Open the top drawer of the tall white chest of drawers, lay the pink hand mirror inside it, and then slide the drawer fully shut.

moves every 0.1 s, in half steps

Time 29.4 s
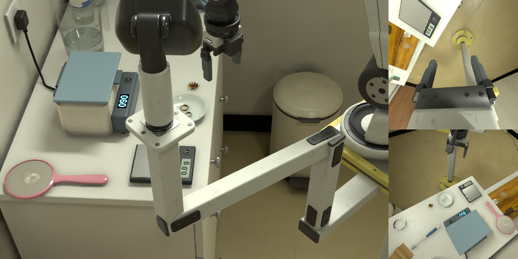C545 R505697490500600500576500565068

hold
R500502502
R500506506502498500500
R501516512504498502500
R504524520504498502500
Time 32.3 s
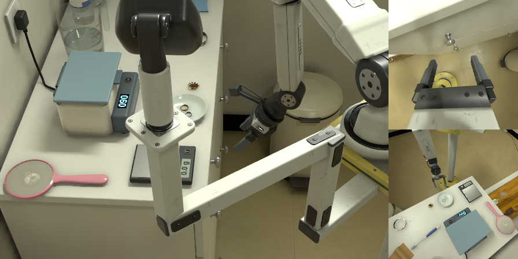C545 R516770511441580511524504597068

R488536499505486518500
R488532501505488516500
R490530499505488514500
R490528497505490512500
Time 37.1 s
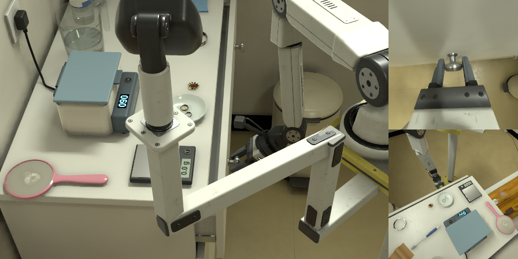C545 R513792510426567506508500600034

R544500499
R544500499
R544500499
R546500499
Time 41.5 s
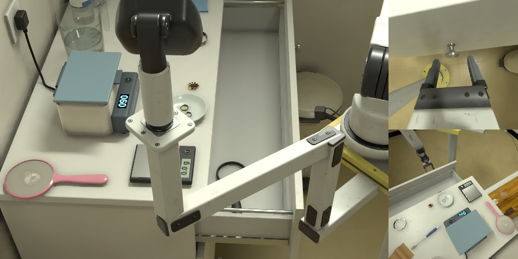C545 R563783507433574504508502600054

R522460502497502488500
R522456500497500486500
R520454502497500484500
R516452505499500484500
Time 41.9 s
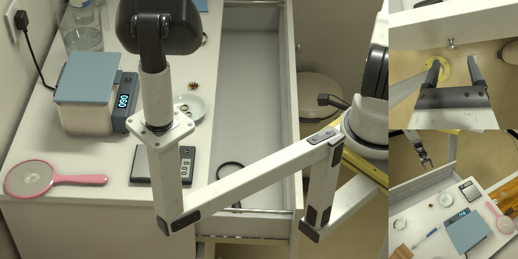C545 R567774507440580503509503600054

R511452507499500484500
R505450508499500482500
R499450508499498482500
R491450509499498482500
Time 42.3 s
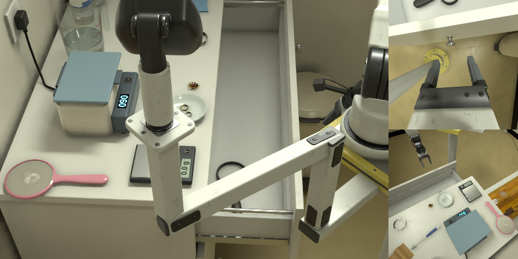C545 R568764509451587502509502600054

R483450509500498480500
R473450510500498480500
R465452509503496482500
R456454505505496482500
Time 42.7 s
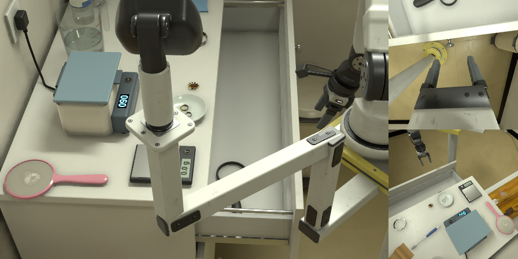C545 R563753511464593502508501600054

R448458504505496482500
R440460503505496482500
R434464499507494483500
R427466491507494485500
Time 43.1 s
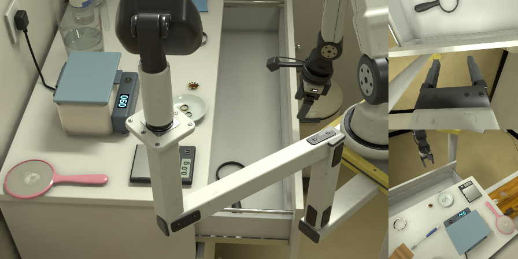C545 R549744511478597506503495600054

R423470484507494487500
R418472482509494487500
R424476482509496489492
R443484484506498494500
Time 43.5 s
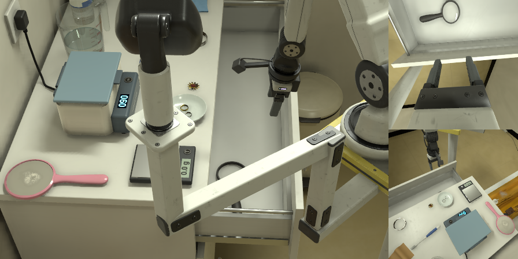C545 R533738507486598511499489599046

R461490487504498496500
R467492490504498498500
R469492488504498498500
R477494490
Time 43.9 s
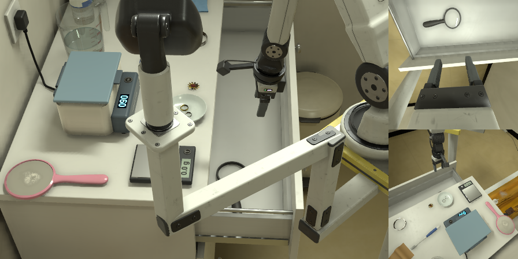C545 R526736505488599513498487599046

R487498493
hold
hold
R500500498500500498500
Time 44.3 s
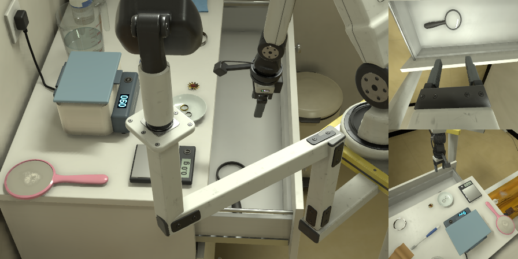C545 R525736504488598513498487599046

R497502488497500492500
R492502479497502486500
R478502476497502488500
R464500475497500492500
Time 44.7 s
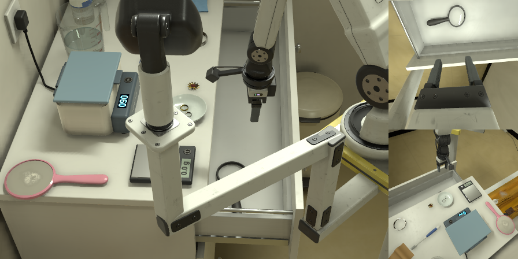C545 R522736500496599511498489599046

R450502474
R438504473
R431502469
R425498468500502502500
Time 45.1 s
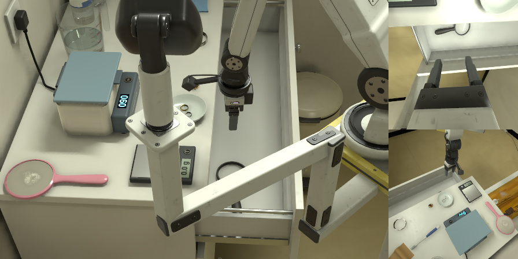C545 R509737494497599510498490599046

R421498466
R417498464498502502500
R415500460498502504500
R413502458496502504500
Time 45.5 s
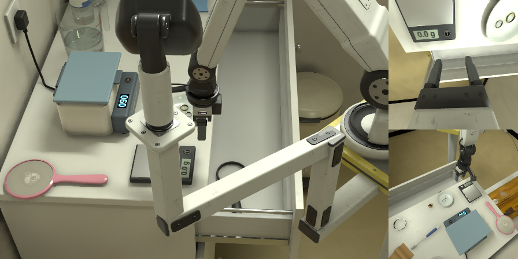C545 R493736487495599510499490599046

R410500457
R411500459496500502500
R411502463496502504500
R409504469496502504500
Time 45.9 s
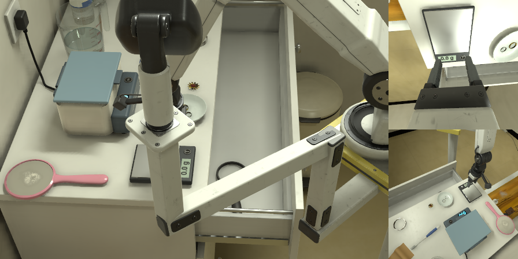C545 R472737478493599507501493600046

R408506473496502504500
R406504475496502504500
R408502477496502504500
R412500481496500504500
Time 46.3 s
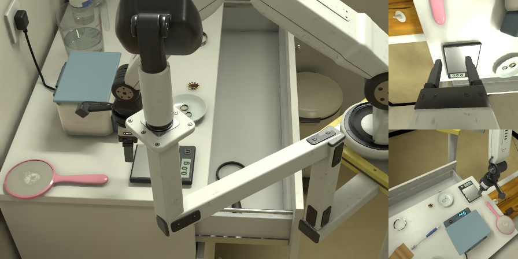C545 R455737473491599505502495600046

R415504486496500504500
R417508490496502504500
R423510492496502504500
R429510491498500506500
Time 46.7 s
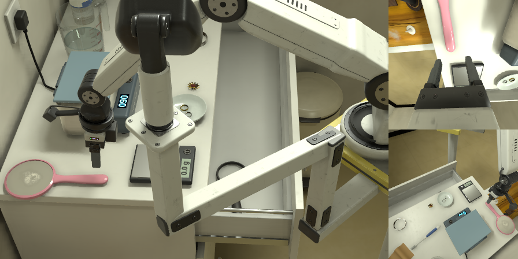C545 R436739470488599503503498600046

R437510493498500506500
R445508494498500504500
R452506496498500504500
R456504497498500504500
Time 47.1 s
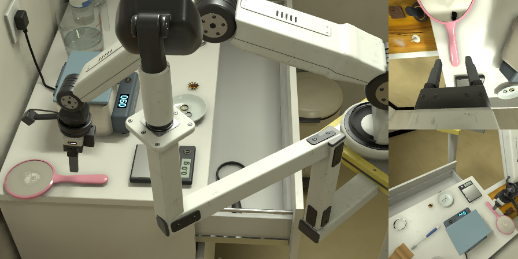C545 R424741469485599501503499600046

R464504499498500504500
R474504500
R482502499500500502500
R488500499500500502500
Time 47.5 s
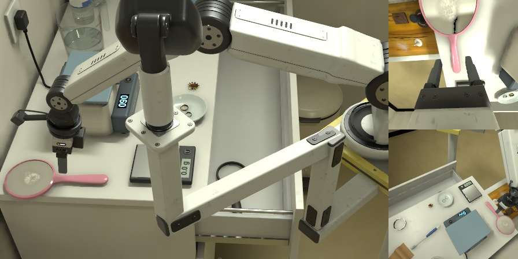C545 R419741469483599501503500600046

hold
R498502500
hold
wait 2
R500502500
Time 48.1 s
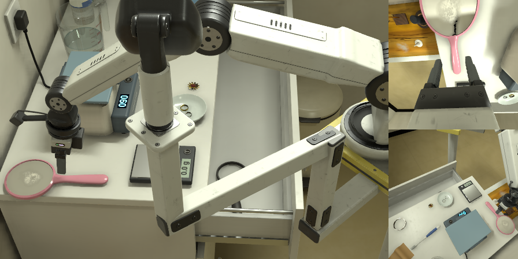C545 R418741469483598501503500600046

R500506500
R498514500
R496520502500500500492
R496524500
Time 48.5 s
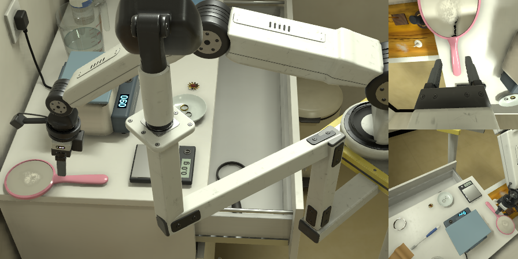C545 R418743469483598501503500600046

R496526500
R496528498
R494530498
R494530500
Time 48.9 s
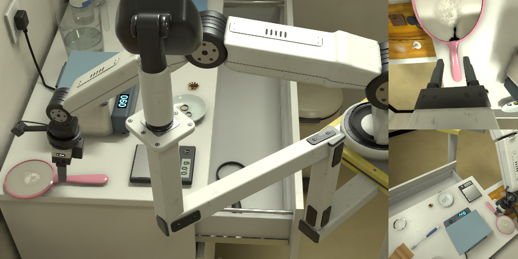C545 R417749469483598501503500600038

R496528500
R496526502
R496522502
R498518500
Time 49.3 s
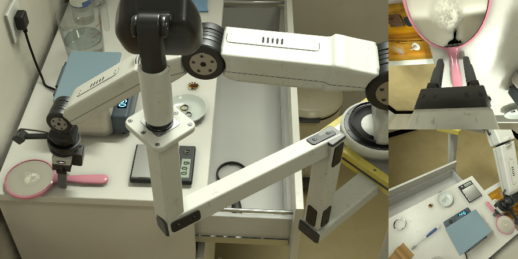C545 R416755469483598501503500600038

R498510500
R498504500
R500502500
hold
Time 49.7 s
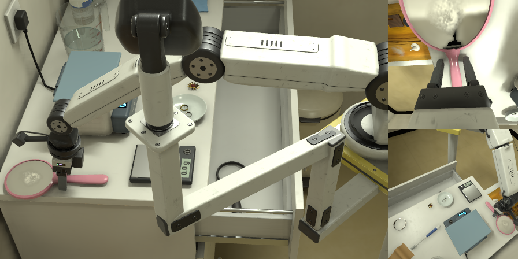C545 R416757469483598501503500600038

R500500500500500500462
hold
hold
hold
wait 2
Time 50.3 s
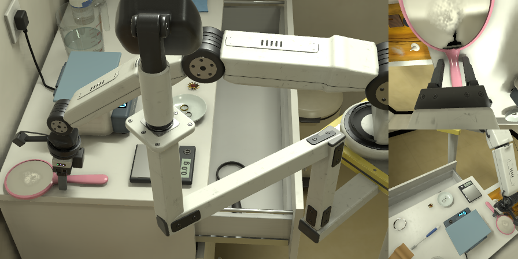C545 R416757469483598501503500600026

hold
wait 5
R500498500
R500494500
R500488500
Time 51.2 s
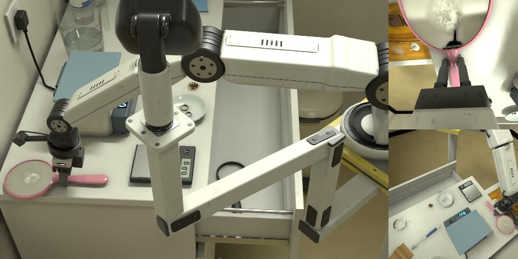C545 R416756469483599501503500600019

R500482500
R502480500
R502480500
R504480500
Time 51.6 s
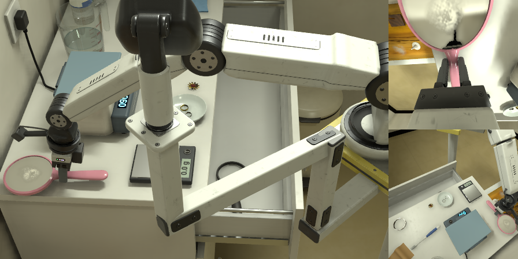C545 R416752469483599501503500600019

R504480500
R504482500
R504484500
R506488500
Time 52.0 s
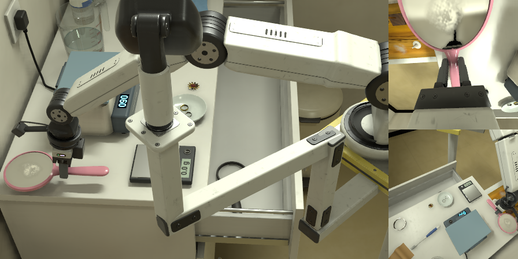C545 R417749469483599501503500600019

R504490500
hold
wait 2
R500496500
R500492500
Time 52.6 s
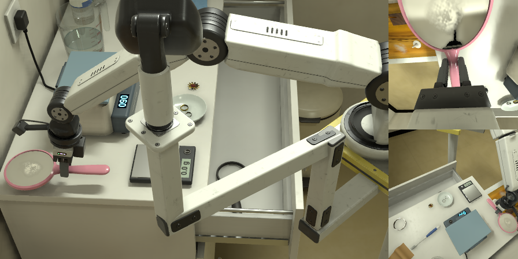C545 R418748469483599501503500600019

R502484500
R504480500
R508476499
R514474499
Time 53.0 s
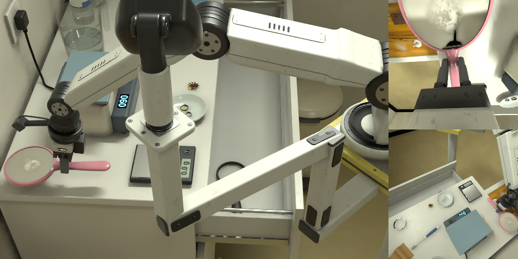C545 R419744469483599501503500600019

R520468498
R524466498
R530464500
R540462499
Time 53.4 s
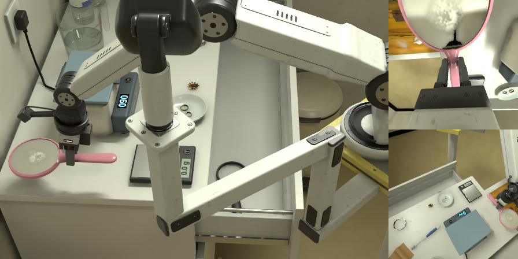C545 R424738469483599501503500600019

R550460498
R558460498
R564460503500504500500
R569462507500506500500
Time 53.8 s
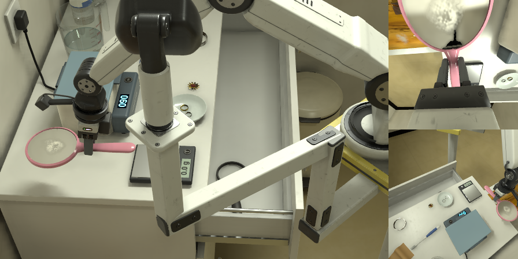C545 R436729469483598501504500600019

R573466513500510500500
R575470516500514500500
R578474518500516500500
R578478520500518500500
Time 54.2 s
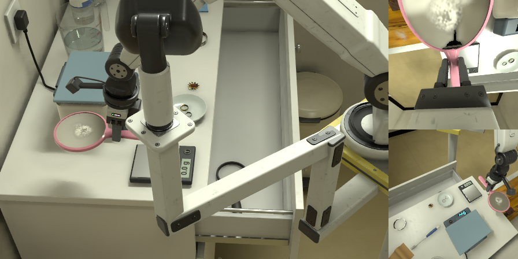C545 R452723472483598503513500599019

R578480528500522500500
R577480534500526500500
R575480538500528500500
R573482539500530500500
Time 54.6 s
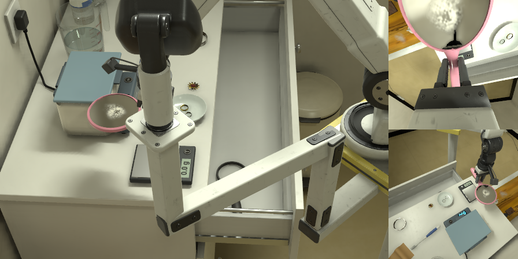C545 R468719479483598506531500595019

R571486543500532500500
R570490547500532500500
R570492549500534500500
R568494551500536500500
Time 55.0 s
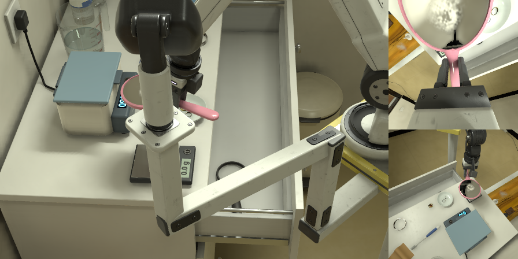C545 R483716488485598509553500585019

R567496557500536500500
R565500565500536500500
R561500570502538500500
R558502572502538500500
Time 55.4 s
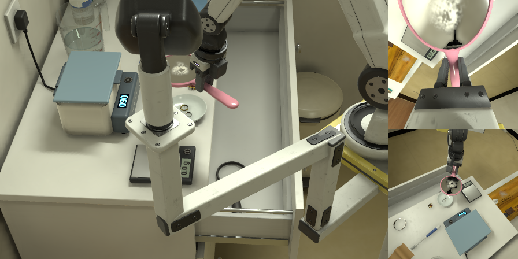C545 R497716501488599513574500567019

R554504572500538500500
R552506574500536500500
R548506575502536500500
R544510573502536500500
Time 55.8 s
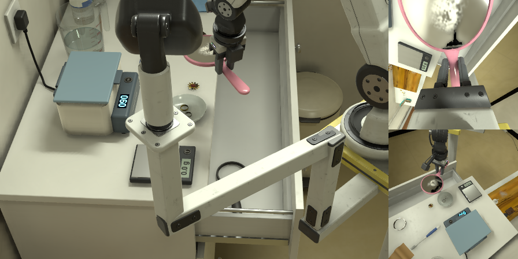C545 R508718517492599515589500545019

R540514573500534500500
R539520571500532500500
R536522574502530500500
R534524574502530500500
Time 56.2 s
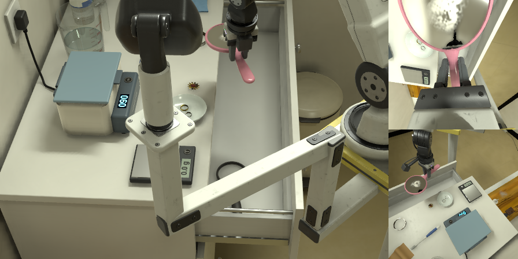C545 R516722532496599516597500522019

R530530574502528500500
R526538572502524500500
R523546568500522500500
R523552562500520500500
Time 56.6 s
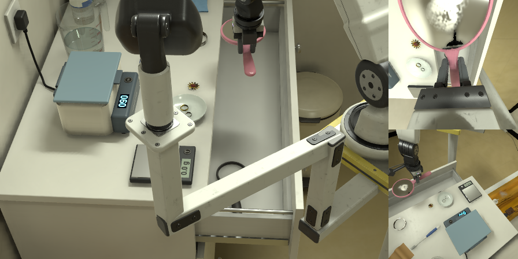C545 R522730548499599517600500504019

R518558555502516500500
R514564547502512500500
R509572541502508500500
R507578538502506500500
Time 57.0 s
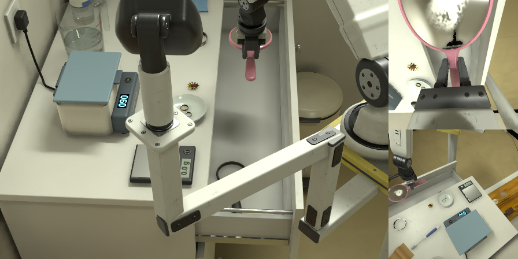C545 R525744558501599517600500494019

R506580528
R503580518
R501578512
R501576508
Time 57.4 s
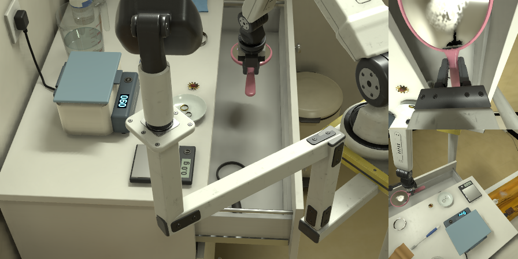C545 R526759562501599517600500493019

R498572506
R498568504
R500564502
R500562500
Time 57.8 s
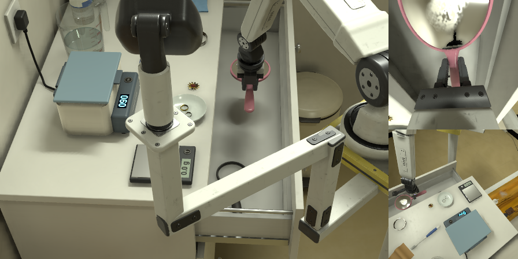C545 R526776563501598517600500493019

R500558500
R502552500
R502548502
R500544502
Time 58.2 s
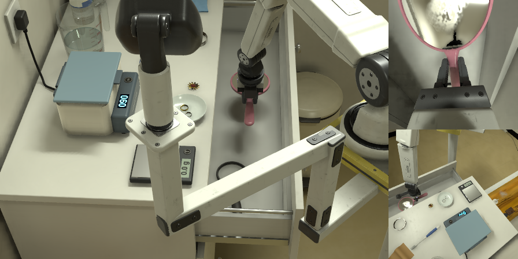C545 R526786563501598517600500493019

R500542500
R500538498
R500534500
R498530502
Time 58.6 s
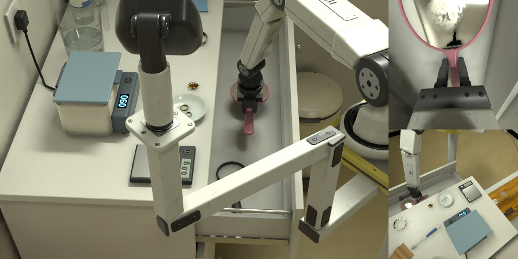C545 R526796563501598517600500493019

R500526502
R500520500
R500516500
R498514498
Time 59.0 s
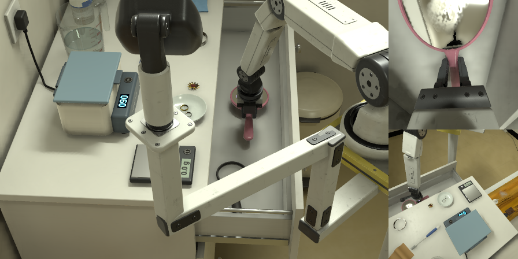C545 R526800563501598517600500493019

R498508500
R500504500
hold
R500500502
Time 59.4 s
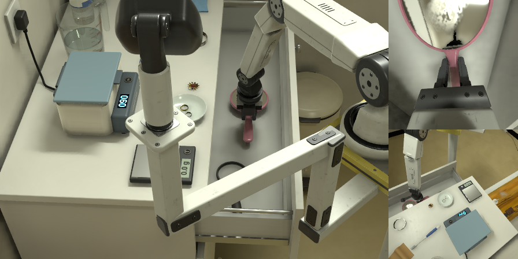C545 R526802563501598517600500493019

hold
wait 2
R500502500
R498506500
R500508502
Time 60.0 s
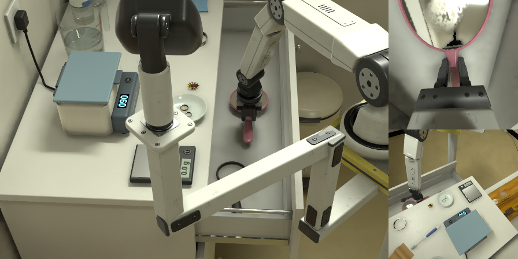C545 R526803563501598517600500493019

R500508502
R502508500
R500508500
R500508500
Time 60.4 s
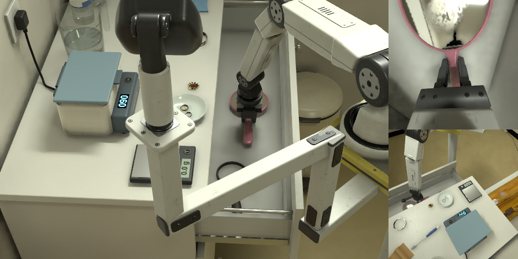C545 R526805564501598517600500493019

R498506500
R498504500
R500504500
R500504500
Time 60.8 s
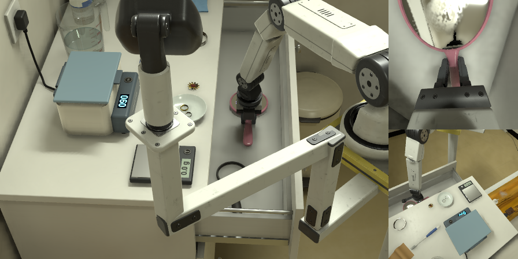C545 R526806563501598517600500493019

R500504502
hold
R502504500
R500506500
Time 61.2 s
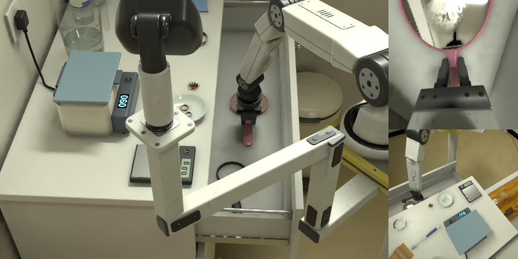C545 R526807564502598518600500493019

R500498500
R500498498
hold
hold
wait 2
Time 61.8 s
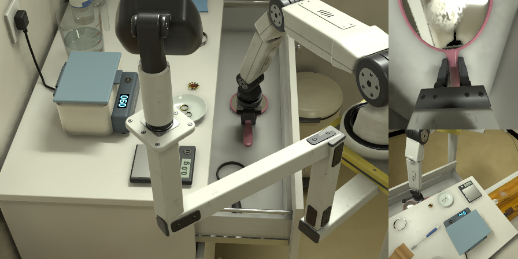C545 R526807563501598517600500493019

R498502500
R498504502500500500517
hold
R502502498
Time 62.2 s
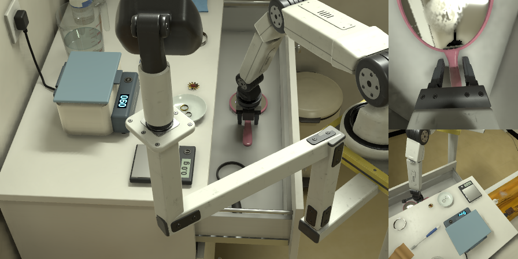C545 R525807564501598517600500493036

hold
hold
R500496500
R500492502
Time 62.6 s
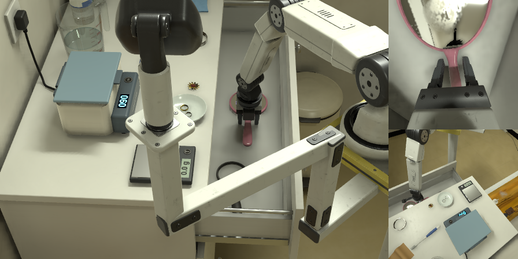C545 R526807564501598517600500493036

R500486502
R500478500
R500468500
R500458500
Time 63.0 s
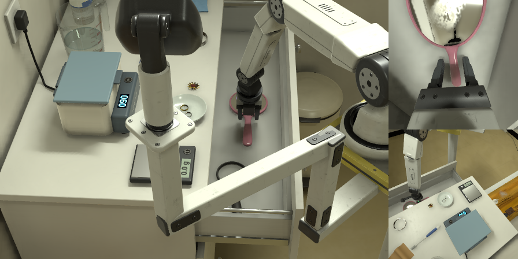C545 R526802564501598517600500493036

R500452498
R500446498
R500436500
R500428502
